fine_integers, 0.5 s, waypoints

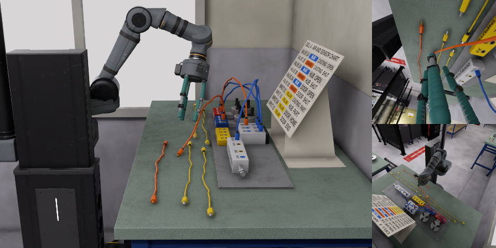R 56 -429 985, -41 20 -89, 68 -58 -45, 52. Base. Camera -1540 -414 1444, 96 -1 -29, -1 -100 -1
5647,-42859,98546,-24682,-11863,4118,5157,0,0,0

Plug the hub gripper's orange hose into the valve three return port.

451,-41510,92004,-21699,-13286,4547,5158,13,2,0
